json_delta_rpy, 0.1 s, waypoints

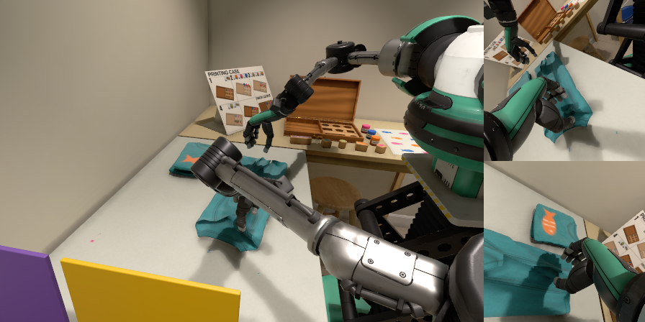R 475 -164 108, -1 -1 -100, 94 -35 0, 42, tips 15 18 124, 21 75 125, 4 75 125, -12 76 122, -27 78 109. L 447 137 70, -1 -5 -100, 18 98 -5, 42, tips 15 -18 124, 21 -75 125, 4 -75 125, -13 -76 121, -27 -78 109. Base. Camera 382 564 438, 17 -87 -47, -98 -22 5

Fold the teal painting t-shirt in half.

{"right": {"position": {"x": 13.2, "y": 25.8, "z": 1.2}, "rotation": {"roll": 0.5, "pitch": -0.4, "yaw": 14.0}, "thumb": {"thumb_x": 0.1, "thumb_y": -0.2, "thumb_z": 0.0}, "index": {"index_x": 0.0, "index_y": 0.1, "index_z": 0.0}, "middle": {"middle_x": 0.0, "middle_y": 0.1, "middle_z": 0.0}, "ring": {"ring_x": 0.0, "ring_y": 0.1, "ring_z": 0.0}, "little": {"little_x": -0.1, "little_y": 0.2, "little_z": 0.0}}, "left": {"position": {"x": -4.3, "y": 1.7, "z": 2.5}, "rotation": {"roll": 0.0, "pitch": 0.0, "yaw": 0.5}, "thumb": {"thumb_x": 0.2, "thumb_y": -1.0, "thumb_z": -0.8}, "index": {"index_x": 0.0, "index_y": -0.4, "index_z": 0.0}, "middle": {"middle_x": 0.0, "middle_y": -0.1, "middle_z": 0.0}, "ring": {"ring_x": 0.0, "ring_y": -0.1, "ring_z": 0.0}, "little": {"little_x": 0.1, "little_y": 0.3, "little_z": -0.1}}, "base": {"forward": 0.7, "left": -0.7, "turn_left": 0.0}}
